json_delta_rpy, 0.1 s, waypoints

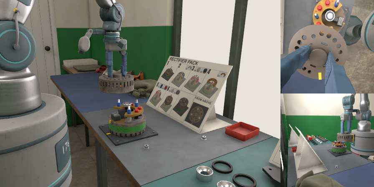R 307 313 219, -4 -1 -100, -94 -33 4, 43. Camera 328 -632 399, 10 96 -27, 99 -11 0

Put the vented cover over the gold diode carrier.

{"arm": {"position": {"x": 4.6, "y": -9.1, "z": -0.8}, "rotation": {"roll": -0.5, "pitch": -0.2, "yaw": 5.0}, "grip": 0.37}}
